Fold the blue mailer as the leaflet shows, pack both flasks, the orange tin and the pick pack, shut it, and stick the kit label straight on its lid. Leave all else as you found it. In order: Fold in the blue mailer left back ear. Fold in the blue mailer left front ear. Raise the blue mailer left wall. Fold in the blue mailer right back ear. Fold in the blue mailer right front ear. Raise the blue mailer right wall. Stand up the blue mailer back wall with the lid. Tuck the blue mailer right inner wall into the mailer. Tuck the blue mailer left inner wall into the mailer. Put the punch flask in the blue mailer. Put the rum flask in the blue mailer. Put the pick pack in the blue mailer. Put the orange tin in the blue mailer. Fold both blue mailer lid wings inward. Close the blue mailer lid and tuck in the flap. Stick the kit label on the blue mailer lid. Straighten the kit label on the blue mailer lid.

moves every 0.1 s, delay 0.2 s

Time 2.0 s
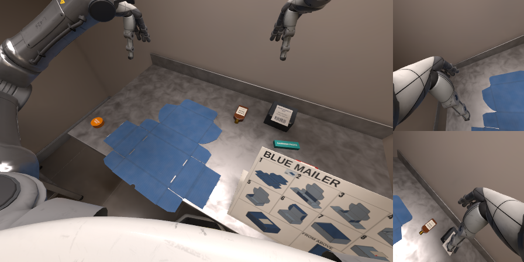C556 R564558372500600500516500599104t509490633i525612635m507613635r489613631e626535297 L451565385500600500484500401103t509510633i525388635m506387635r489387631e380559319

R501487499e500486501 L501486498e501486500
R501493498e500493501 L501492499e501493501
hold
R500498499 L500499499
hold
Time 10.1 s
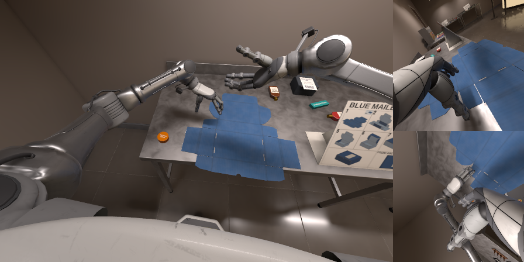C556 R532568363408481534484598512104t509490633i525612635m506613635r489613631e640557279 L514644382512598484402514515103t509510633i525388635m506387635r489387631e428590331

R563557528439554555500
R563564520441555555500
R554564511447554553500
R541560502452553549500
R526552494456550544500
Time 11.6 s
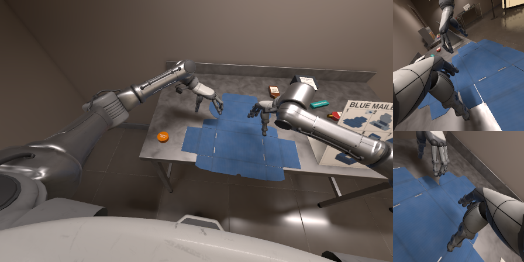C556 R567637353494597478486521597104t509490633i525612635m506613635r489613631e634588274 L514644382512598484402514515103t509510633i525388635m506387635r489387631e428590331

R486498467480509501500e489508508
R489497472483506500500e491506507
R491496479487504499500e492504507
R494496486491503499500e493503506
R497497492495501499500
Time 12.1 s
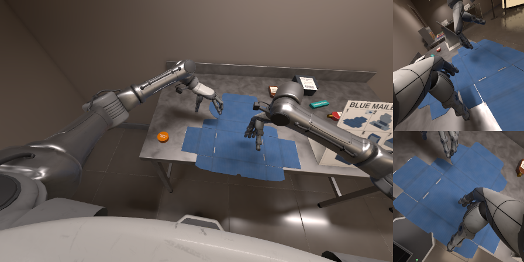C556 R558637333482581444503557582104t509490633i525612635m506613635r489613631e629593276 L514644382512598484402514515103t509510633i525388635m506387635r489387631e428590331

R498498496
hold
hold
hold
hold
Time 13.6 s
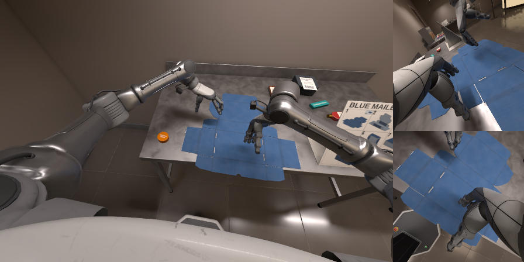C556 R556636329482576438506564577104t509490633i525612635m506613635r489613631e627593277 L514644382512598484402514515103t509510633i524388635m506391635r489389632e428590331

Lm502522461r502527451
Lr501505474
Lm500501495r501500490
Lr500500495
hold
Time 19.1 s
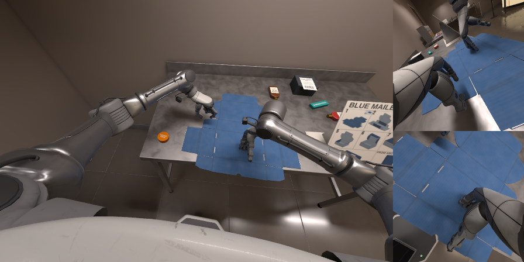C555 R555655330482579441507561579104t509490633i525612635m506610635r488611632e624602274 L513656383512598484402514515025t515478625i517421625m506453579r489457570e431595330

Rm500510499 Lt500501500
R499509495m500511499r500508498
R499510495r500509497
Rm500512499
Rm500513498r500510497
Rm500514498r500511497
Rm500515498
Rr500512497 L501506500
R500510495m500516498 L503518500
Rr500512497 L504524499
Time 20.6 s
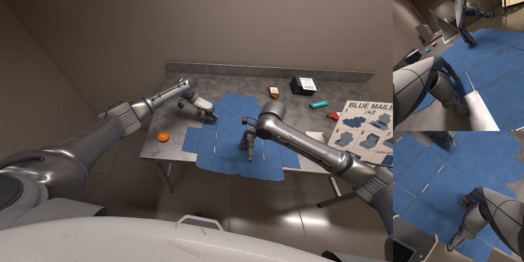C555 R555655330483579441508561579104t509490633i525612635m507610635r489611632e624602275 L515666383512598484402514515032t514483624i517416625m506453580r489457571e437598329

Rr500514496 L505499499
Rm500520497r500515496
L502499500t501495500
Rm500521497 L501498500t501494500
Rr500515495 L501496500t501493500
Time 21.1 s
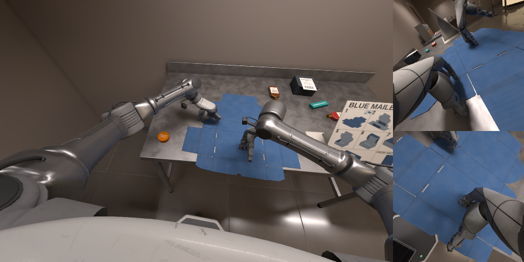C555 R555655330483579441508561579104t509490633i525612635m506610635r488612632e624602275 L518666382511598484402514515036t513487624i517416625m506453580r489457571e440598329

Rm500521496r500515495 L502493499t501492499
Rm500522496r500516495 L504489499500500500500
L505485499t501492499
R500510496r500516494 L507483499t502491499
R500510496 L509482498t502490498
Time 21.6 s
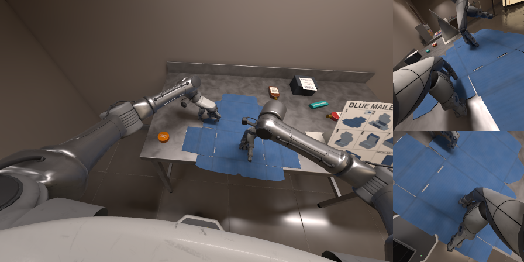C555 R555655330483579441508561579104t509490633i525612635m506611635r489612632e624602275 L518663382511598484402514514036t513487625i517416625m506453580r489457571e438597329

Rm500522496r500516494 L512483498
Rm500522495 L514484497t502489498e502492505
Rm500523495 L507488498t502489499
L491494501t502489499
Rr500514495 L482504503
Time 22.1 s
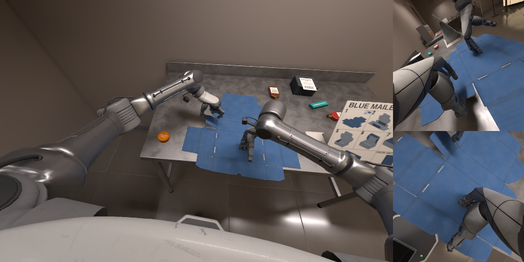C555 R555655330483579441508561579104t509490633i525612635m506611635r489614631e624602275 L522654382511598485402513514035t514486623i517416625m506453580r489457571e437594331

Rm500523495 L484517503t500501501
R500510496 L491526502t499506501
L495529502500500500500t499507501
Rm500523495r499513496 L498523501
L503513499
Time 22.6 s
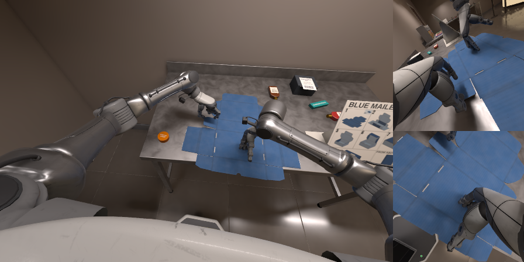C555 R555654330482579441508561579104t509490633i525612635m506612635r489615631e624602275 L516658383512598484402514515027t515478623i517416625m506453580r489457571e435596330

Rr499512496 L511503500
R500510497 L518497501
L521490501t500499500
L519481499t500494499i500506499m500500499r500500499
Rm501524494r499511496 L521475497t501486497i501514497m500500497r500500497
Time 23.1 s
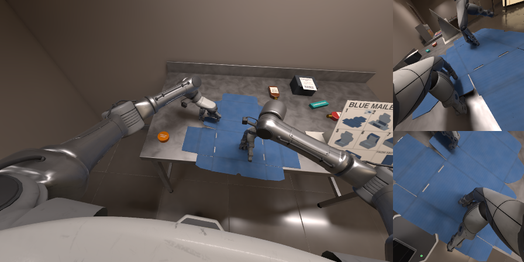C555 R555654330482579441508561579104t509490633i525612635m506612635r489615631e624602275 L520664383512598484402514514032t514483624i517416625m506453580r489457571e441597330

L527474495t502476494i503523493m500500496
Rr499511497 L534480494t501479494i503519493r500500497e520489506
Rr499510497 L539491493t500484495i502513495m501500497r500500497
L537504494t499493498i501504498
L534515494t498502501i499496502m500500501r500500501
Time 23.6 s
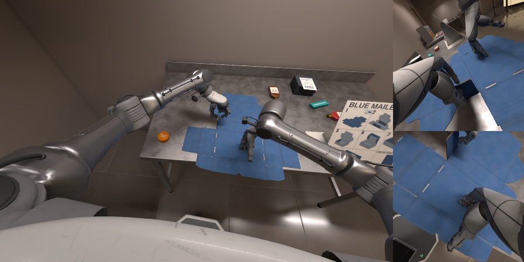C555 R555654330482579441508561579104t509490633i525612635m506612635r489615631e624602275 L533653381511598484402514514001t518463619i519437619m506453576r489457568e446593332

L526522496t498510504i498490505m500501503r500500504
Rr499509497 L516523497t498512504i498489506m499500505r500500505
Rr499509498 L504513500t498511504m500500502
Rm501525494 L492496503t498509502i499495501m500499502
L483484506t498508501i499497500
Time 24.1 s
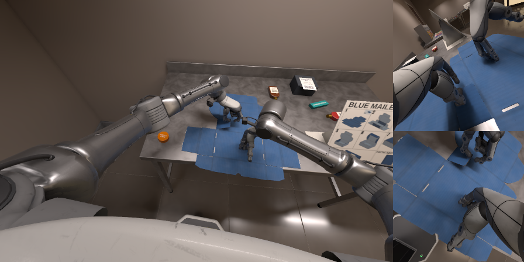C555 R555655330482579441508561579104t509490633i525612635m507612635r489615631e624602275 L548660379511598484402514515006t517466621i518432622m507454578r489457570e464593330

Rr498508498 L480481506i499497500
Rm500525493 L481476498t499504500i499497500
L481469483t499504500i499495500e453501504
L479466470t499505500i499492500
L477467464t499506501i499491501
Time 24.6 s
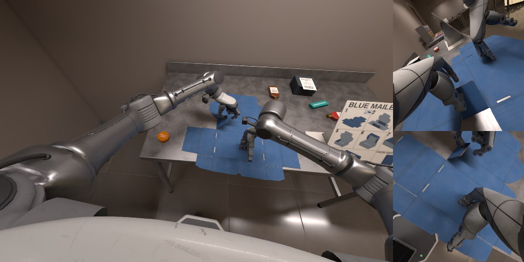C555 R555655330483579441508561579104t509490633i525612635m507612636r489614631e624602275 L541653380511598485402514514021t515477623i517426624m507453580r489457571e453593332

Rr498507498 L475476461
L472489460i500497501
Rm501526493 L469500458i500499501
Rr498506498 L468506458
L468509458
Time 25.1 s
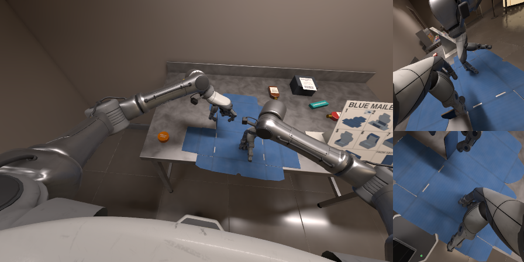C555 R555655330483579441508561579104t509490633i525612635m506612635r489615631e624602275 L529640362511598486402513514032t514483624i516416625m507453580r489457571e426595329

L468510458
L469513458
Rr499506499 L472518458
Rr499505499 L476524459
L480530461
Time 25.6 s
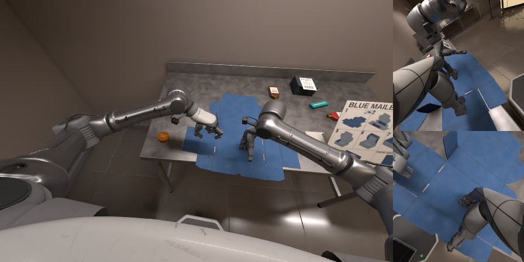C555 R555655330482579441507561579104t509490633i525612635m506612635r488614631e624602275 L512644340512598485402514514033t514483624i516415625m507453580r489457571e404601316

L486526470
L494513485
Rm502527493r499504499 L499503497
hold
Rm502527492
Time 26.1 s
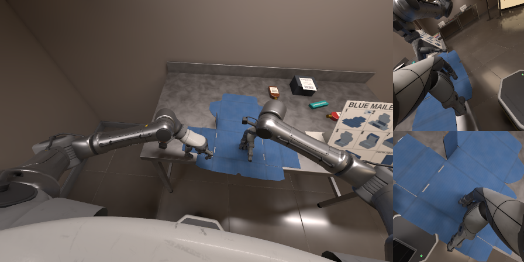C555 R555655330483579441508561579104t509490633i525612635m506612635r488615631e624602275 L503655323512598484402514514033t514483624i516415625m507453580r489457571e393607304

hold
hold
Rr499504500 L501501501
Rm502527492r499503500
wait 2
L503514500
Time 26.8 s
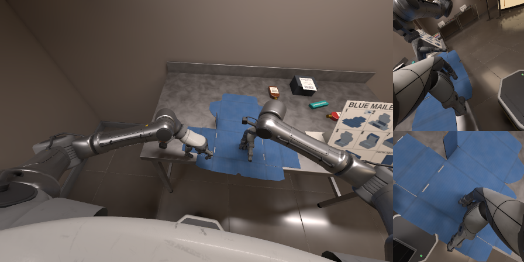C555 R555655330483579441508561579104t509490633i525612635m507612635r489614631e624602275 L503655324512598484402514514033t514483624i516415625m507453580r489457571e393607304

L505526500
L505527499
Rr499503500 L505520499
L508510499
Rr498502500 L511503498
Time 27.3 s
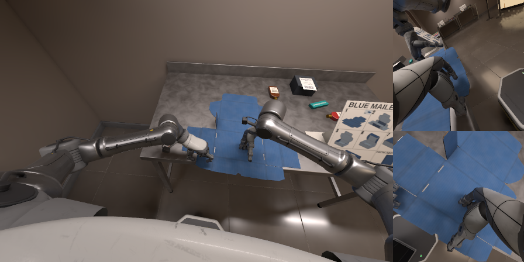C555 R555655330483579441508561579104t509490633i525612635m507612635r489614631e624602275 L505664323512598484402514515033t514483624i516415625m507453580r489457571e396611302

Rm502526493 L510500498
L506499499
Lt501496501
Rm502526493r499502499 L503500500
Lt501493500
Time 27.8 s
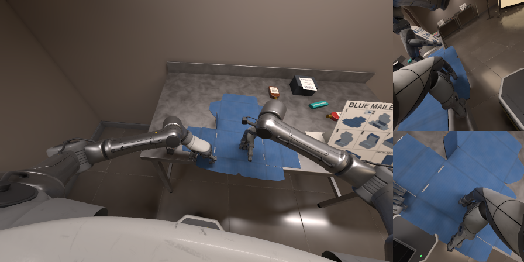C555 R555655330483579441508561579104t509490633i525612635m506613635r489614632e624602275 L508666323511598484402513514037t513488624i516415625m507453580r489457571e399613303

L502498500t501492500
Rm502525494 L502495500t501491500
L503491499t502491499
R500510495 L505487499t502490499
Rr499502500 L507484499t502489498
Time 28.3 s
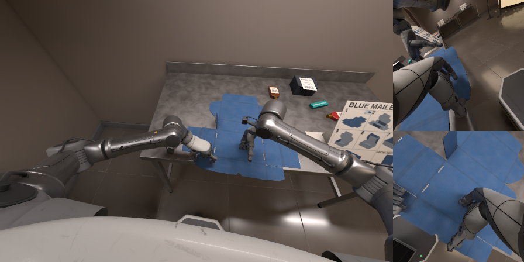C555 R555655330482579441508561579104t509490633i525612635m506612635r488613631e624602275 L508664323511598484402513514037t513487625i516415625m507453580r489457571e399613303

L509482498t502488498
L511482498t502487498
Rm502525494 L513484498t503486498
L512485498t503485498
L500490500t503484498
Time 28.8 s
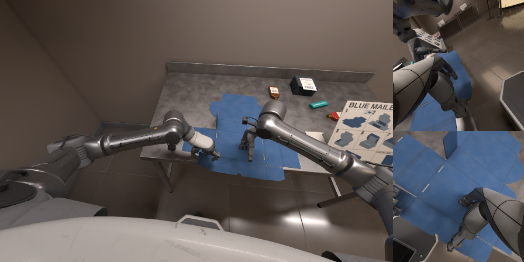C555 R556655330483579441508561579104t509490633i525612635m506612635r488614631e625602275 L511656323511598484402513514037t513488624i516415625m507453580r489457571e400611305

Rm502524494 L487498502t502486499
R500511496 L484511502t501492499
L488522502t499504501
R500510495r499502500 L493528502t498509501
L495527502
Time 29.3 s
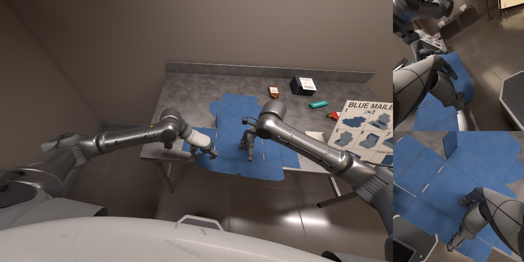C555 R555655331483579441507560579104t509490633i525612635m507612635r489613631e624602275 L507656323512598484402514514023t516473623i516415625m507453580r489457571e397609305

L501518501t499505501
Rm501524495 L507508499
L514500495t500501500
Rr498502500 L519494493t500499498i500502498
L519485493t500497499i500503499
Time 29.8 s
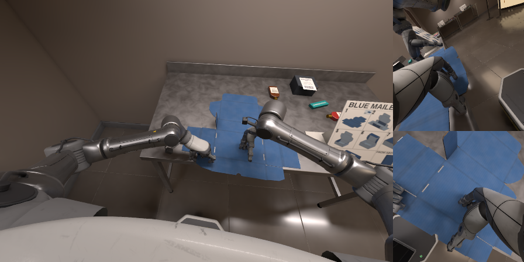C555 R555655330483579441508560579104t509490633i525612635m507612635r489613631e624602275 L508665323512598484402514514032t514483625i516415625m507453580r489457571e398612303

L518478495t500490499i501510498m500500498r500500498
Rm501524495 L524474496t501481497i503518496m500500496r500500497
L532475495t501478495i503520494
L537485494t501478493i503518493m500500497r500500497
Rr499502499 L539497493t500487496i502509497m500500498r500500497
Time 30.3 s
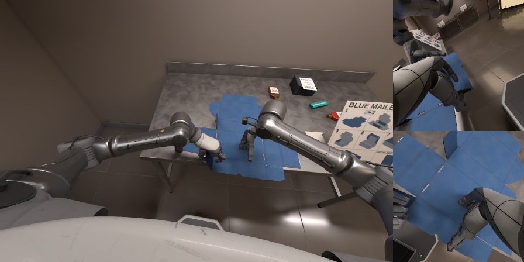C555 R555655330483579441508560579104t509490633i525612635m506612635r488613631e624602275 L519656320511598484402514514013t516471622i518430622m507453577r489457569e405613306

L536510494t498497499i500500501m500500499r500500499
Rm501524495 L531519494t498505502i499495503m500500502r500500503
L521522496t498512504i498488505m500500505r500500505
L511520498t498509503i498493504m500500505
L497505499t498510502i498493502m500500502
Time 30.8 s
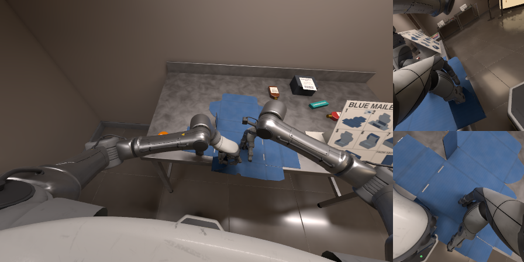C555 R555655330482579441507560579104t509490633i525612635m507612635r488613631e624602275 L537658317511598484402514515000t518461620i519437620m507453576r489457568e421618310

Rm500524495 L486489499t499507502i499497501m500500501
L481481500t498509501i499496500
L481479503t499505501i500498500
Rr500502500 L486474514t499507500i500495500
L490468526t499505499i499493500
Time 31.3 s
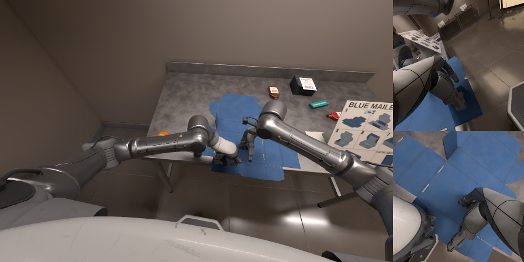C555 R555655330482579441507560579104t509490633i525612635m507612635r488613631e624602275 L533656317512598484402514514018t515475623i518427624m507453580r489457571e420618309

R500511495 L490466534t499506500i499491501
L486469535t499504501i499492501
R499511495 L477479534i499495502
Rr500503500 L468490533i500498501
L463498532
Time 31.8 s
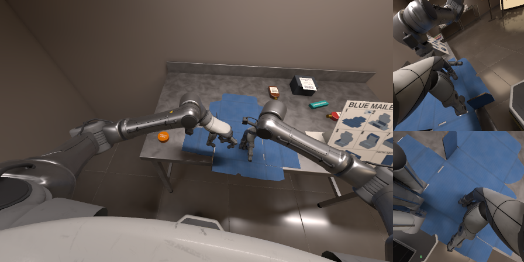C555 R555655330482579442507560579104t509490633i525612635m507611635r488613631e624602275 L525641331512598485402514515031t514482623i516417625m507453580r489457571e414607317

L461503531
Rm500525494 L461505529
L461507528
L463515526
Rr501504499 L465525521
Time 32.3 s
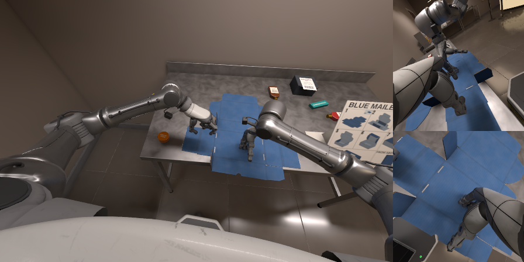C555 R555655330483579442508560580104t509490633i525612635m507611635r488613632e624602275 L506641347512598484402514514032t514483624i516415625m507453580r489457571e402598318

Rm499525494 L468533517
L473535512
L484523507
hold
hold
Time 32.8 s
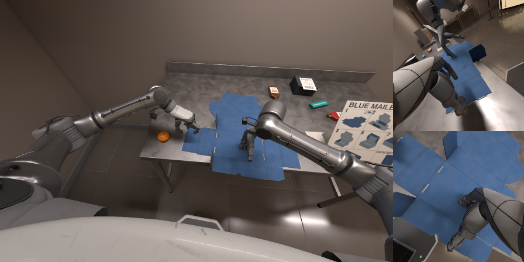C555 R555655330483579442508560579104t509490633i525612635m507611635r488613632e624602275 L489655356512598484402514514032t514483624i516416625m507453580r489457571e396599313

hold
L501500500
R500511495m499526494r502504499 L501503500
L503514499
L505525498
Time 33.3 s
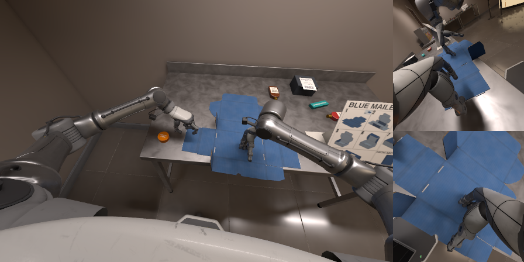C555 R555655330483579442508560579104t509490633i525612635m506611635r488613632e624602275 L488656357512598484402514514032t514483624i516416625m507453580r489457571e396599313

L505525499
L504519500
Rm499526493r502505499 L505510499
L508503498
L509500498
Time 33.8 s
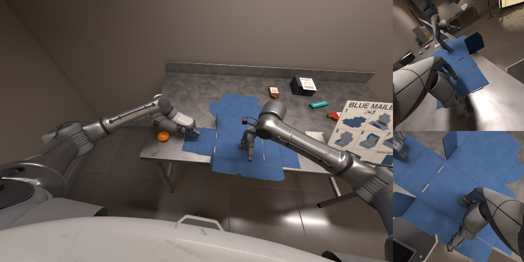C555 R555655330483579442508560579104t509490633i525612635m507611635r488613632e624602275 L490666356512598484402514514032t514483624i516416625m507453580r489457571e399604312

L510500498
L508500499
Rr503504499 L507500499
Lt501494501
Lt502492501
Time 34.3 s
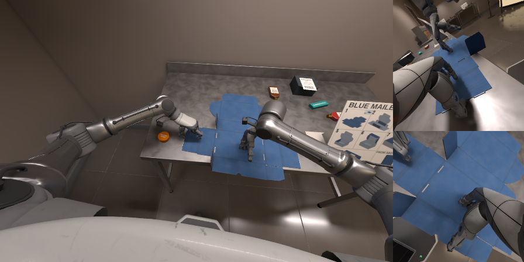C555 R556655331483579442508560579104t509490633i525612635m507612635r488613631e624602275 L494666356511598484402513514038t513489624i516416625m507453580r489457571e402604313

L503500500t502490501
Rr503504498 L503499500t502488500
L503495500t502487499
L504491500t503487499
Rm499526494 L506486499t503486498
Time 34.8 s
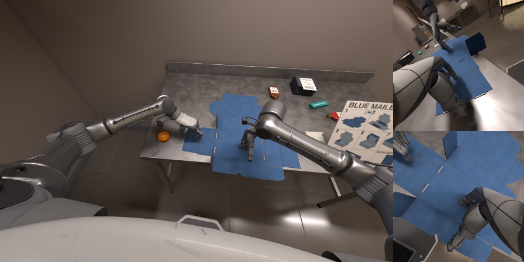C555 R556655331483579442508560579104t509490633i525612635m507612635r489613631e625602275 L494665356511598484402513514038t513489625i516416625m507453580r489457571e402604313

Rr501505499 L508483499t503485498
L511482498t503484497
L514482498t503483497
Rm500525495r500504500 L516483497t503482496
L517486497
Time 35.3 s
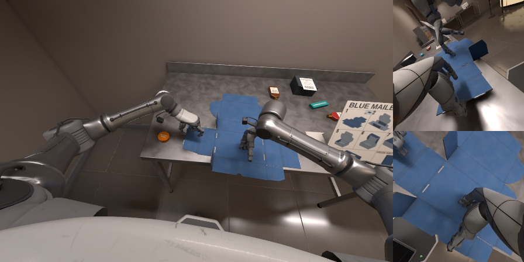C555 R556655330483579441508560579104t509490633i525612635m506612634r490614631e625602275 L496658356511598485402513514038t513489625i516416625m507453580r489457571e401602314

Rm501524495 L514493498t503483498
Rr499504499 L507499499t503485499
L495504500
L484509502
Rm501524495 L478522503
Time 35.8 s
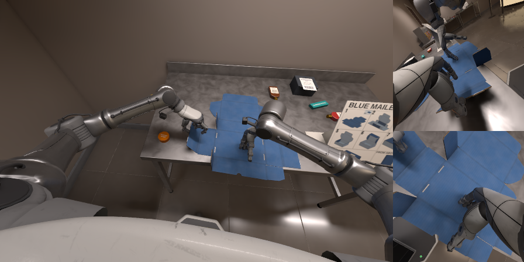C555 R556655331483579442508560579104t509490633i525612635m506612635r490614631e625602275 L499652356510598485402512514034t514484623i516415625m507453580r489457571e402600317

Rr498504499 L477532504
Rm502524495 L484525503499499494500t499505501
Rr497504500 L493510502498498489500t499509501
L497503501498498487500t499509501
Rr496505499 L498502501498498487500
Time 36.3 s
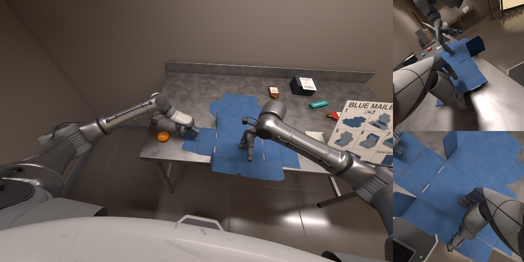C555 R555655330482579442507560579104t509490633i525612635m506611635r490613631e624602275 L489663357517597483403519513025t515476623i516416625m507453580r489457571e398603311

L498503502498498487500
Rm502524494 L499503502498498488500
Rr496504499 L502503500498499493500
L506503499499500497500
Rm503524494r496504499 L510503498
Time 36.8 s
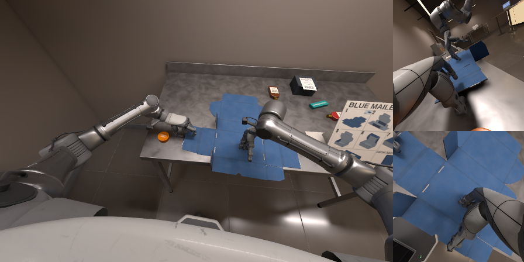C555 R555655330483579442507560580104t509490633i525612635m506612635r490613631e624602275 L489664357539590481409541509032t514483624i516416625m507453580r489457571e397609305

Rr495504499 L512502498
Rm504524495 L511499498t500501501
Rr495504500 L508494498
L506487499t500501501
L505480499
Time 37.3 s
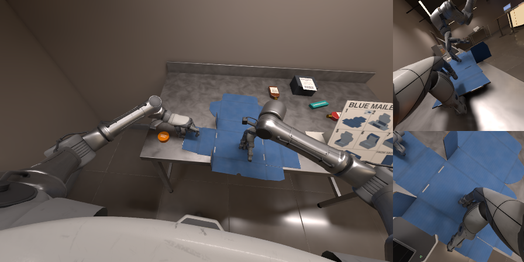C555 R555655331483579442507560579104t509490633i525612635m506612635r489613631e624602275 L493663357540590481410542509032t514483624i516416625m507453580r489457571e400611305

Rr496505499 L507474499
Rm504524494 L510471499
Rm505524494 L514468498t500499499e497488510
L519466497
L527466496
